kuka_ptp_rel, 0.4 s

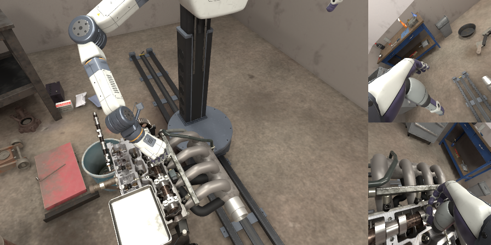R joints 3 64 -31 80 106 -40 -69, 433 -440 741, 0 0 -100, 68 73 0, 0, tips 18 36 105, 19 56 108, 6 43 66, -10 40 59, -21 40 54. L joints 88 3 -49 77 40 -110 50, 624 -12 1259, 0 0 -100, -100 0 0, 96, tips 15 12 123, 21 -106 124, 4 -106 125, -13 -107 122, -28 -104 102. Torso joints 751. Base. Camera 920 -563 1474, -61 29 -74, 44 90 -1

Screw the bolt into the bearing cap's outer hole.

R: PTP_REL {A1 0.83, A2 5.90, A3 -10.01, A4 7.57, A5 -15.74, A6 17.70, A7 35.66}
R: SET_middle({middle_x 0.0, middle_y 0.5, middle_z -1.9})
R: SET_ring({ring_x -0.9, ring_y 1.4, ring_z -2.1})
R: SET_little({little_x -0.5, little_y 1.3, little_z -2.4})
L: PTP_REL {A1 0.06, A2 0.00, A3 0.03, A4 0.16, A5 0.03, A6 -0.16, A7 0.09}
